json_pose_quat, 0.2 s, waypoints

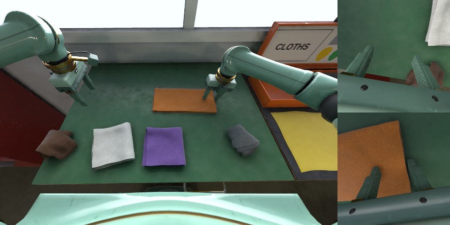R 548 -202 821, 0 12 -99, -2 -99 -12, 49. L 473 303 931, 0 1 -100, -100 0 0, 70. Base. Head 0 57. Camera 170 0 1279, 54 0 -84, 0 -100 0
{"right": {"position": [0.548, -0.202, 0.821], "rotation": [0.060, -0.998, 0.010, 0.000], "gripper": 0.049}, "left": {"position": [0.473, 0.303, 0.931], "rotation": [0.004, -0.709, 0.705, 0.000], "gripper": 0.070}, "base": [0.000, 0.000, 0.000], "head": [0.001, 0.999]}

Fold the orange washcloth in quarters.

{"right": {"position": [0.548, -0.202, 0.817]}, "head": [0.004, 0.997]}
